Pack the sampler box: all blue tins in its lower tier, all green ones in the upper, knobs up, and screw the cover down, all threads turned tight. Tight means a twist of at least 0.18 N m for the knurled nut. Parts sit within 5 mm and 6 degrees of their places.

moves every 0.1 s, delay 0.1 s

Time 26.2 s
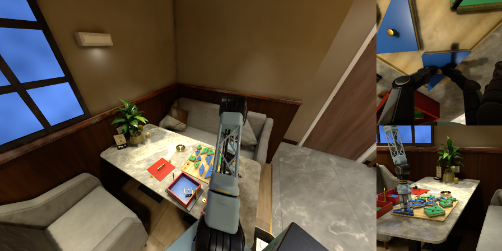C533 R582736419500600500599500515014t500480675i530624658m500517677r470624658e555560384

Rt500503501
Rt500503501
R501502500t500505500
hold
R502502499t500502500
R501501499t500502499i500499501m500494498r500499501
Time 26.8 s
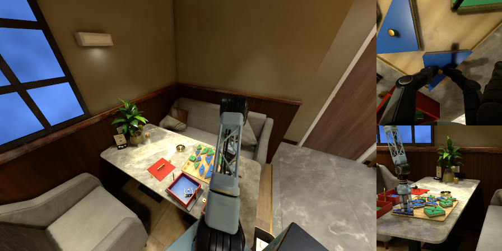C533 R582736419499600500599501515011t500485676i530624657m500519678r470624657e555560384

Rt500505498i500495504m500488496r500495504
R500500499t500508496i500493506m500485494r500493506
R500499499i500493506r500493506
R500498499t500509496i500492506m500486495r500492506
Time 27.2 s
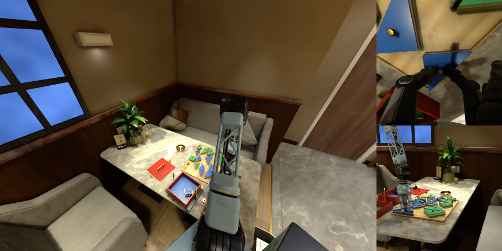C533 R582736419500600500599500515008t500486675i530619662m500517677r470619662e555560383

R500495500t500507497i500492506m500489496r500492506
R500490500t500504499i500492506m500493498r500492506
R500480500i500492505m500494498r500492505
R497469500500499500500i500497502r500497502
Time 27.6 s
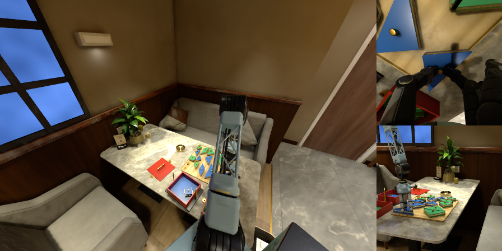C533 R582733419500600500599500514009t500485676i530611668m500517678r470611668e554558383

R488456498500494500500t500505498m500493497
R476450496500487500500t500506498i500497501m500491497r500497501
R460458493500479500500t500507497m500490496
R447471491499472500500t500508497i500495503m500488496r500495503e473472477
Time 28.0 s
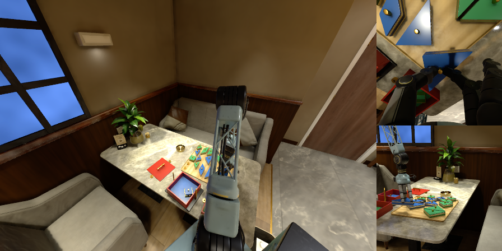C533 R576716418500600501596500526009t500485676i530606671m500517678r470606671e547546374

R439483490499468500500t500509496i500493503m500487495r500493503e473479482
R436487491499467500500i500493503m500486495r500493503e473483485
R433489491499467500500i500495502r500495502
R432489492499467500500i500496502r500496502
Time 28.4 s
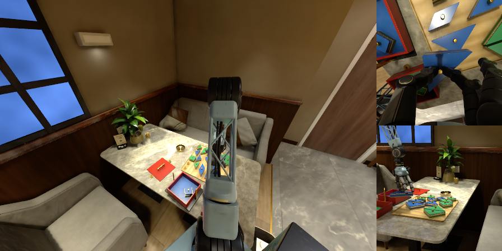C533 R551708413500600500575500566008t500486675i530598675m500517678r470598675e536536366

R434489491500467500500
R436489490500467500500
R437490490499467501500
R439496491499468501500
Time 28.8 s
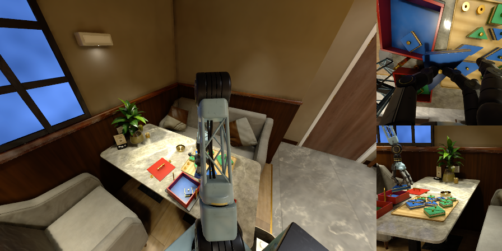C533 R523704409501600500536499593008t500486675i530595676m500517678r470595676e523530360

R450510492499473501500
R463524493500480500500
R479532496500488500500
R490530498500495501500
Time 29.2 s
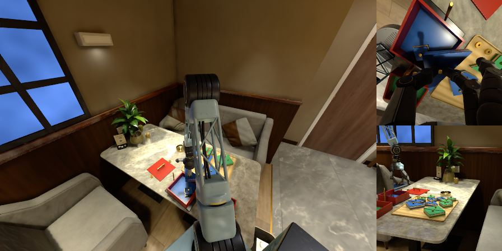C533 R504709406501600500501500600008t500486675i530595676m500517678r470595676e514532361

R498520500
R501510500
R500503500
R499502500
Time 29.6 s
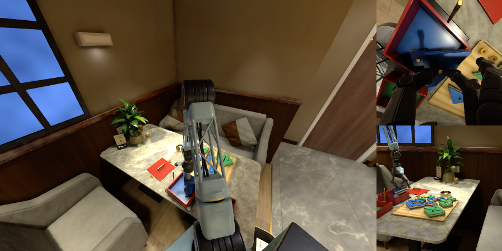C533 R503717406500600500499500600008t500486675i530594676m500517678r470594676e512538368

R500501500
hold
hold
hold
R500502500
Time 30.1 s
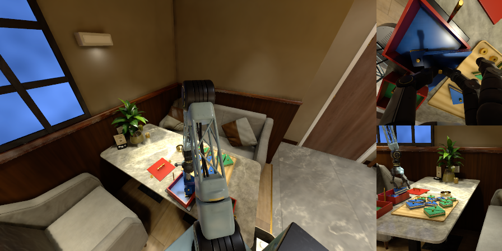C533 R503717406500600500499500600008t500486675i530594676m500517678r470594676e512539368

R500504500
R500508499
R500511500
R500512501
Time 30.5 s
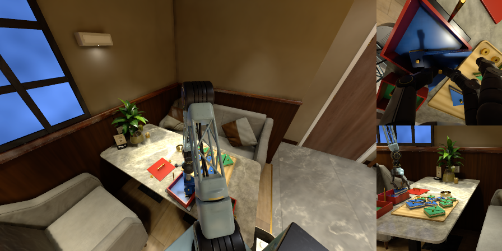C533 R503719406500600500499500600008t500486675i530594676m500517678r470594676e512540370

R500512503
R500514502
R501517501
R500517500
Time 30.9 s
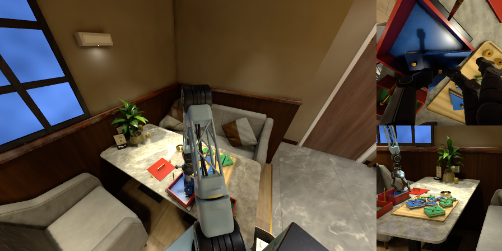C533 R503726407500600500499500600008t500486675i530594676m500517678r470594676e511545374

R500515500
R500512499
R501509499
R501505500
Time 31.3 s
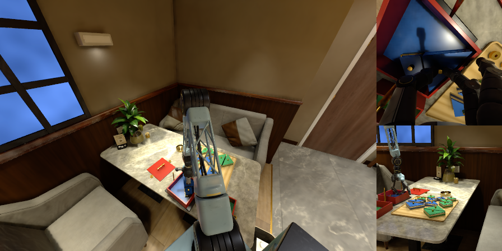C533 R503732406500600500499500600008t500486675i530594676m500517678r470594676e510550378

R500502500
hold
R500500500
hold
hold
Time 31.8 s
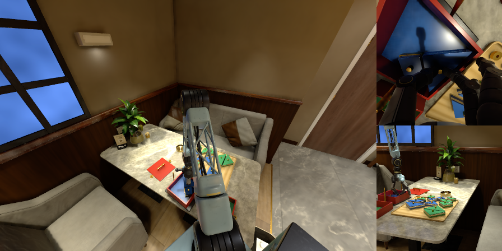C533 R503733406500600500499500600008t500486675i530594676m500517678r470594676e509551379

Rt500504498m500493497
R500499500t500501500m500499500
Rt500499500m500501500
R499499501
Rt500499500m500501500
Rm500501500
R500497500t500498500m500503500
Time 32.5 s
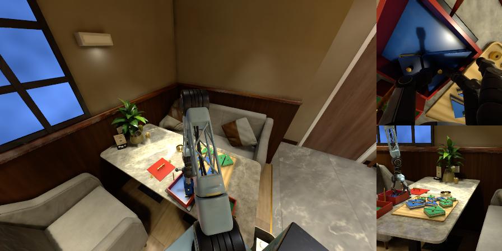C533 R503733407500600500499500600011t500484676i530594676m500518678r470594676e509551379

R501493500t500497499m500504500
R502483500t500498499m500503499
R504472502500499500500t500497500i500514493m500500499r500514493
R514460509500497500500t500494500i500517491m500503500r500517491
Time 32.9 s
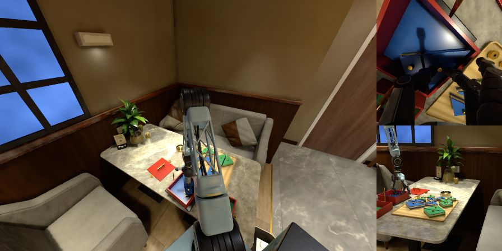C533 R503730406500600500499500600017t500482675i530594676m500521678r470594676e510548377

R527457515500494500500i500517490m500502501r500517490
R544466524499492500500t500495500i500515490r500515490
R554480529499490500500i500513490r500513490
R558490533499489500500i500510492r500510492
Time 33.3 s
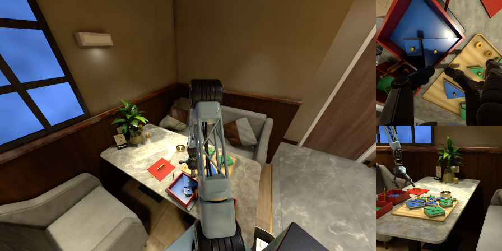C532 R513714413500600500491500600024t500476675i530614666m500523678r470614666e521538369

R558494533500489500500i500506495r500506495
R557495533500489500500i500503497r500503497e548510505
R556500531500489500500
R551514527500491500500
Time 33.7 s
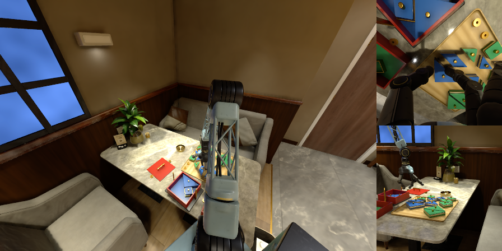C533 R537710426500600500475500597025t500475676i530624657m500523678r470624657e541540370

R541529521501493500500
R525535513501496499500i500503497r500503497
R512531507501498499500i500503497r500503497
R502520502
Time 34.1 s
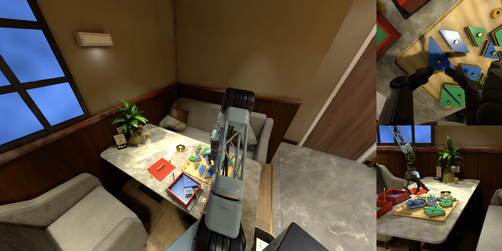C533 R554720435500600499465501594025t500475676i530620661m500523678r470620661e554551376

R500510501i500503497r500503497
R500504500i500503497r500503497
R500502500i500503497r500503497
Ri500503497r500507494
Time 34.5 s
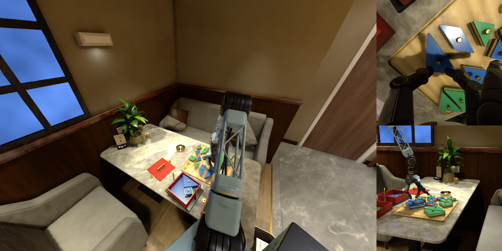C533 R555726436500600500464500593025t500475676i530618663m500523678r470618663e555555380

hold
Rr500508493
Rr500503497
R499501500t500501500i500509492m500498500
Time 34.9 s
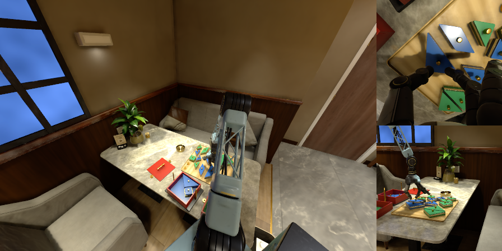C533 R555726436501600500464500593025t500475676i530616665m500523678r470624658e554555380

R499505499m500498499
R498511499t500504499i500507494m500493498r500498502
R498517499t500502500i500506495m500498500r500501500
R498520499m500496499r500499501
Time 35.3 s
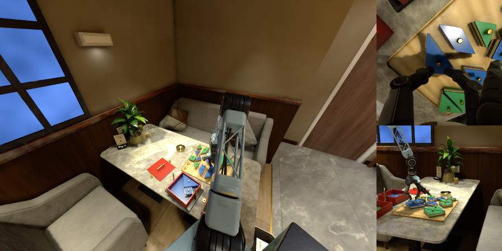C533 R555728436501600500464500593022t500476675i530619662m500521677r470624657e554556381

R499518499t500500501m500501501r500500499
R500513499t500501500m500498500
R500509499t500504498i500498501m500494498r500499500
R500505500t500502500i500501499m500499500r500504496
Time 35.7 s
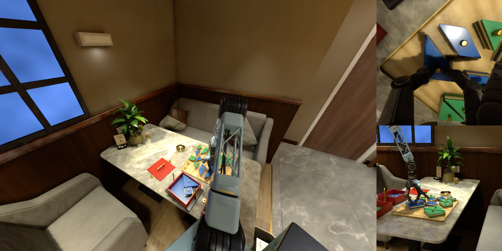C533 R554735435501600500464500593018t500477676i530624658m500519678r470621661e554562385

R500503500t500504501m500497501
Rt500502501i500502498
Rt500503501m500497501
Rt500504500m500501500
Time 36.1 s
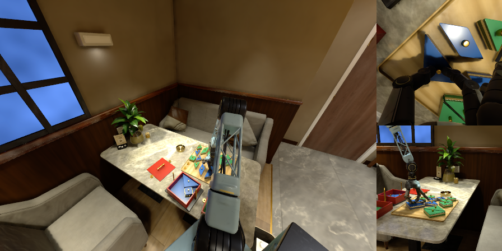C532 R554736436501600500464500593012t500480676i530625657m500516678r470619662e554563386

Rt500502500m500501500
Rt500503499i500499501m500494498r500504496
Rt500505497i500494505m500487495r500501499
Rt500508497i500493506m500483494r500497503
Rt500508497i500492506m500485494r500494504
R500501500i500492506r500494504
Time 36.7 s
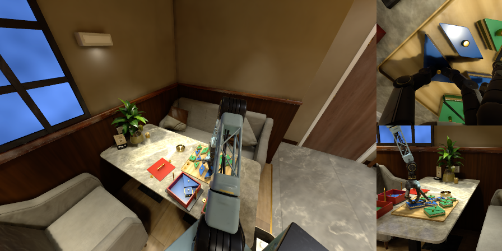C533 R554736436501600500464501593008t500482675i530620661m500513678r470617664e554563386

Ri500492506r500493505
R499500500i500492505r500492505
Ri500492505r500492505
R499499499t500507498i500492505m500489496
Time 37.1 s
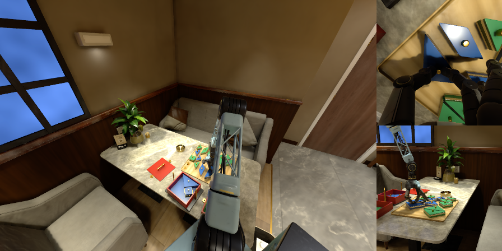C533 R554736436501600500464500593008t500482675i530611668m500513678r470609669e554562386

R500498499t500506498i500492505m500491496r500494503
R500497500t500503499i500492504m500495498
R500494501r500498501
R500490500i500499500r500499500
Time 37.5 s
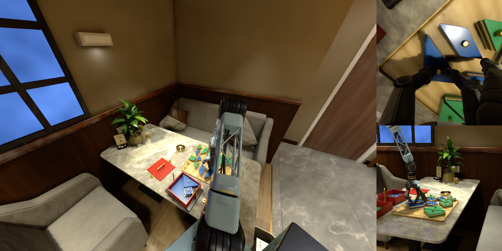C533 R554736435501600500464500593009t500482675i530601673m500514678r470601674e554562385

R499480499i500502499r500500499
R498469498
R491457496t500504498m500493497
R482452493500501500500t500505498i500498501m500491496r500498501
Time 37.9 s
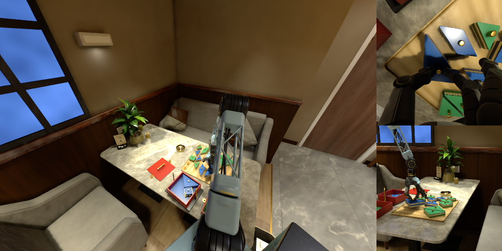C533 R554730435501600500464500593009t500481675i530600674m500514678r470600674e553556381

R467459486499502500500t500506498i500497502m500490496r500497502
R454471481499503500500t500507498i500496502m500489496r500496503
R446482477499503500500t500508497i500496502m500488495r500497502
R442486475500503500500t500509497m500487495r500497501
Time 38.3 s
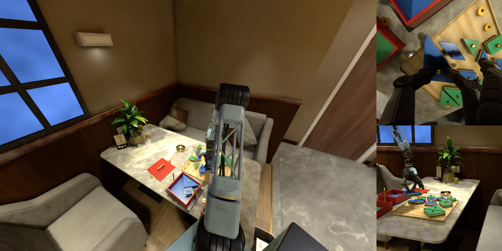C533 R542712430501600500467500594008t500482675i530598675m500513677r470598675e544542372

R441489473500503501500
R441490473499503501500e466486487
R442490474499503500500e465488486
R441491474499503500500
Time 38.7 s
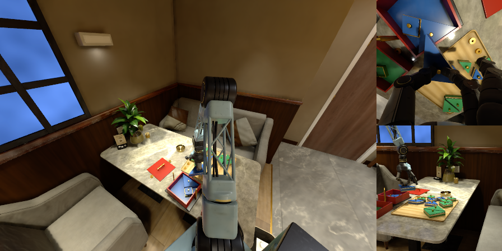C533 R518707419500600500471500596008t500482675i530595676m500513678r470595676e528535366

R441493474500503500500
R443497475500503500500
R451509479
R461522483499502501500
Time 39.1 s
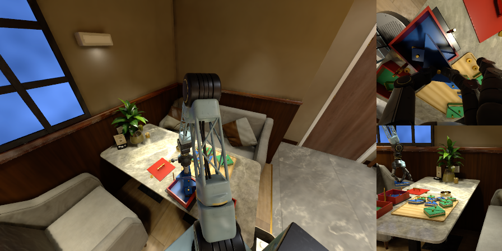C533 R497704409501600501475500597008t500482675i530595676m500513678r470595676e512531359

R476529490
R489527494
R497518497
R499509499
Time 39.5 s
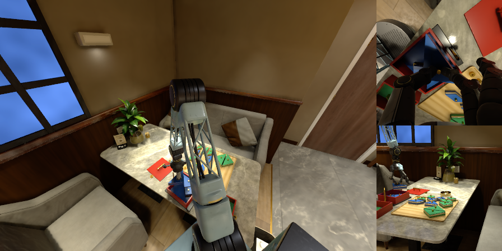C533 R482714403500600500477501597008t500482675i530595676m500513678r470595676e501537364

R500503500
R501502500
hold
hold
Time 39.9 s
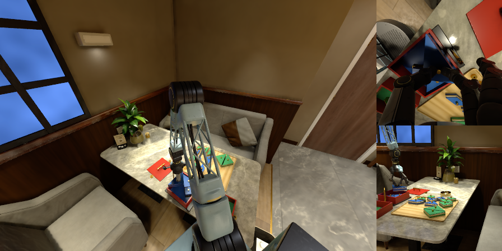C533 R482717403500600500477500597008t500482675i530595676m500513678r470595676e501539366

hold
R500503501500499500500
R501507501500498500500
R501510501
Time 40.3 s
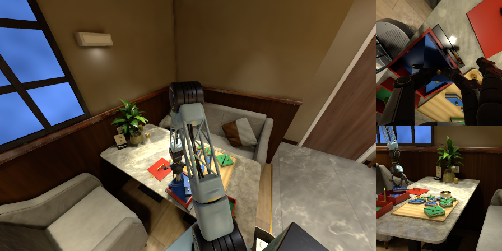C532 R482718403500600500476500597008t500482675i530595676m500513678r470595676e501540367

R500511501
R499512501
R498513501
R499515501
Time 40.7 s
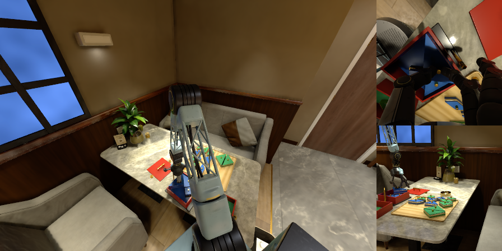C533 R482722403500600500475500597008t500482675i530595676m500513678r470595676e499543370

R500517499
R500517499
R500514500
R501511501
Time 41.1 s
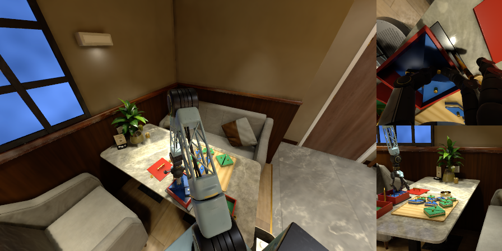C533 R482730403500600499476501597008t500482675i530595676m500513678r470595676e497549374

R501509502
R501506502
R500503501
hold
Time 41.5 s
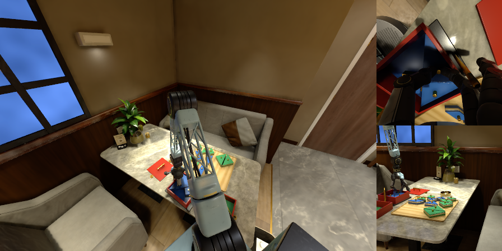C533 R482733404500600500476500597008t500482675i530595676m500513678r470595676e496552377

hold
Rt500504498m500493497
Rt500501500m500499500
Rt500499500m500501500
Rt500499500
R499501501t500499500m500501500
R499500501t500498500i500502499m500502500r500502499
R499498501t500497500m500505500
R499493500t500497500
R500482500m500506501
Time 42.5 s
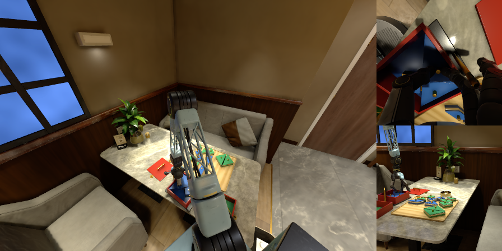C533 R482733404500600500476500597013t500478676i530597675m500515677r470596675e496552376

R501471501i500506497m500505501r500506497
R505459509500502500500t500496500i500515492m500505500r500514492
R510455520500505500500t500497500i500520488r500516491
R519464536500510500500t500498500i500518488r500519488
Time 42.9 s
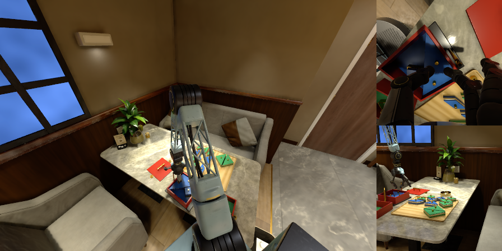C533 R483719407500600500477500597022t500476676i530606670m500521678r470605670e500543370

R525480550499513500500i500513490r500515490
R528494559499514500500i500508493r500510492
R528501561499515500500i500505496r500505496
R528504561500515499500
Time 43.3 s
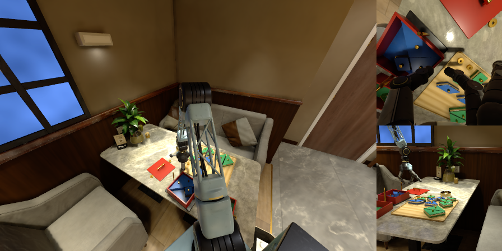C533 R493712427500600500495500600025t500475676i530622659m500523678r470622659e509541370

R528505561501515499500i500501499r500504496e514526525
R528505561501515500500r500502498e515527525
R529504560501515500500r500502498
R529503559501515500500i500504497r500504497
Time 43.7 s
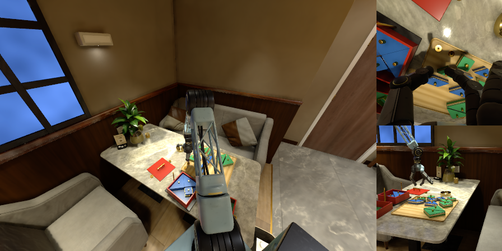C533 R503713450500600499515501599025t500475676i530622659m500523678r470622659e515552381

R529503559501515500500
R531504559501514500500i500503497r500502498
R531506558501514500500
R529512556501514500500
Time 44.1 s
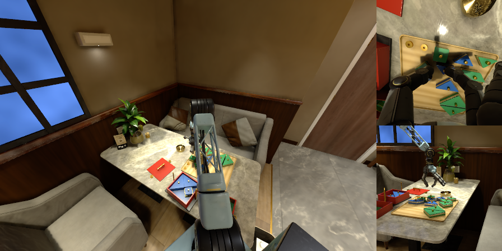C533 R517715477500600498538501593025t500475676i530625657m500523678r470625656e519566391

R527517551502513499500
R520523536502509500500
R509523521502505500500
R503517509
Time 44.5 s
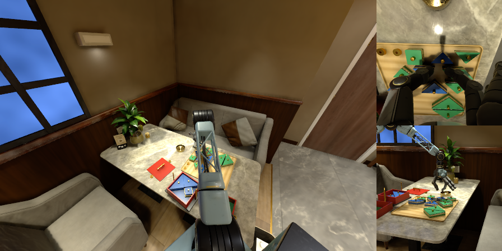C533 R526723495500600499552501585025t500475676i530625657m500523678r470625656e523585400

R500510503
R500504501
R499502500
hold
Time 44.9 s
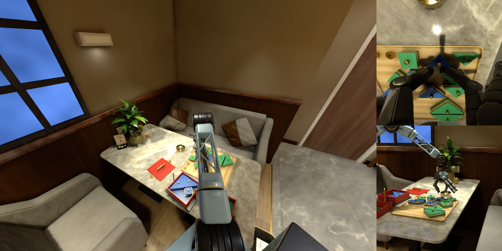C533 R527726498500600500553500585025t500475676i530625657m500523678r470625657e523591402

hold
hold
R500504500500501500500t500501500m500499500
R499509500
R499515500t500504499i500497503m500494498r500497503
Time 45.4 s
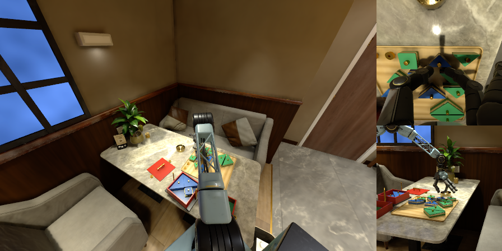C533 R526727498500600500553500585025t500475676i530625657m500523678r470625657e523591403

R500518500500501500500t500502500i500500501m500498500r500499500
R500516500t500502499i500499501m500497499r500499501
R500512501t500500501i500501499m500502501r500501499
R500509501
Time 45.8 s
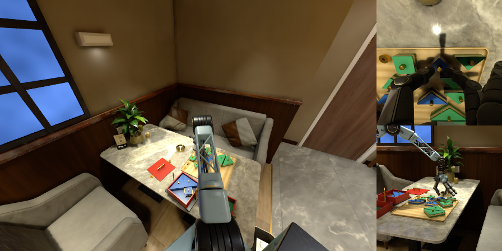C533 R526734497500600500554500584019t500477675i530624658m500520677r470622660e523596404

R500507501t500502500i500501499m500497500r500502498
R500504500t500501500i500502498m500500501r500502498
Rt500504500m500497501
Rt500504500m500496500
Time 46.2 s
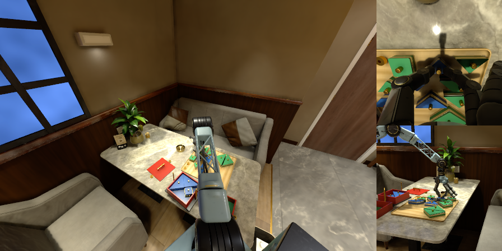C533 R526736498500600500554500584019t500477676i530622659m500519677r470622659e523598405

Rt500504500m500495500
Rt500505500m500495500
Rm500499500
Rt500504500m500501500
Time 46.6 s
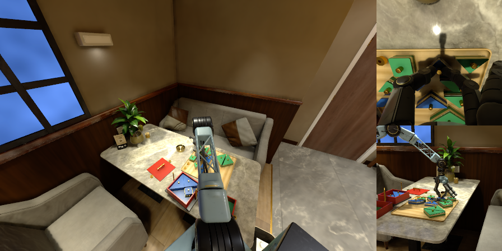C533 R526736498500600500554500584011t500481676i530622660m500515678r470622660e523598405

Rt500502499i500502498m500494498r500502498
Rt500505498i500499501m500488496r500499501
Rt500508496i500495504m500483493r500495504
Ri500492506m500485494r500492506
R500501499t500509497i500491507m500485494r500491507
Ri500492506r500492506
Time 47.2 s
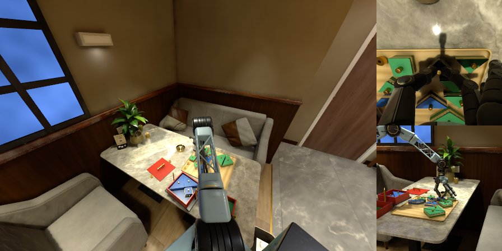C533 R526736498500600500554500584007t500483675i530617664m500514678r470617664e523598405

R500500499i500492505r500492505
Rt500508497i500496503r500496503
R500499500t500507497i500497502m500487495r500497502
R500498500t500504499i500496502m500492497r500496502
